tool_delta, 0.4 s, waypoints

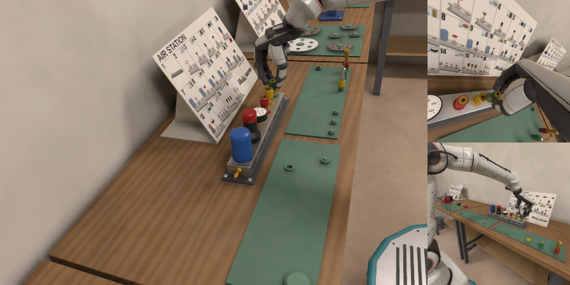R 117 508 1000, 2 100 0, -51 1 86, 24, tips 21 44 176, 34 88 177, 9 89 177, -14 61 79, -31 60 72. Base. Camera 598, -8 58 81, 99 13 0

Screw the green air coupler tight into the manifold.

R499500499499502449503t501498501i500502500m500502501r500499506l500498505 B500500500
